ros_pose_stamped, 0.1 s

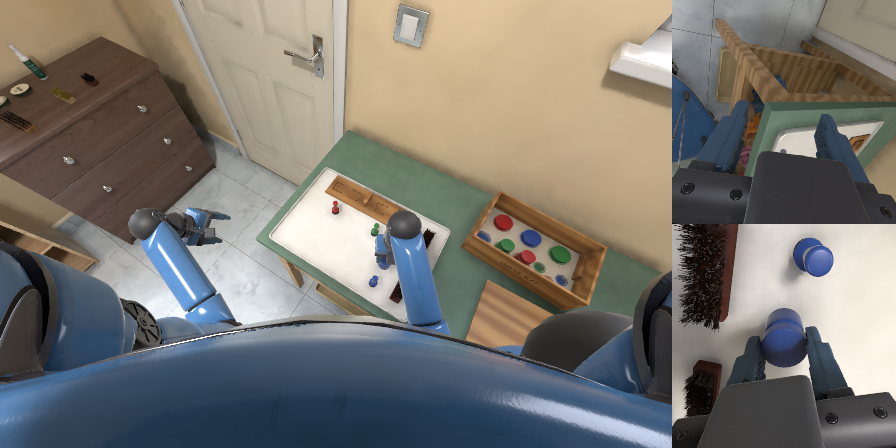R 368 -147 56, 0 0 -100, 8 100 0, 41. L 436 371 98, 40 -29 -87, 81 -34 48, 66. Base. Camera 93 2 817, 46 1 -89, 3 -100 0
right_pose: {position: {x: 0.3683, y: -0.1473, z: 0.0564}, orientation: {x: 0.040, y: 0.999, z: -0.001, w: 0.001}}
right_gripper: {position: 0.0413}
left_pose: {position: {x: 0.4356, y: 0.3709, z: 0.0981}, orientation: {x: 0.813, y: 0.524, z: 0.091, w: 0.237}}
left_gripper: {position: 0.0658}
base: {forward: 0.0000, left: 0.0000, turn_left: 0.000}

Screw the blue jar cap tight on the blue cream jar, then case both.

right_pose: {position: {x: 0.3684, y: -0.1463, z: 0.0531}, orientation: {x: 0.144, y: 0.990, z: -0.001, w: 0.001}}
right_gripper: {position: 0.0313}
left_pose: {position: {x: 0.4361, y: 0.3708, z: 0.0979}, orientation: {x: 0.813, y: 0.524, z: 0.090, w: 0.236}}
base: {forward: 0.0001, left: 0.0000, turn_left: 0.000}
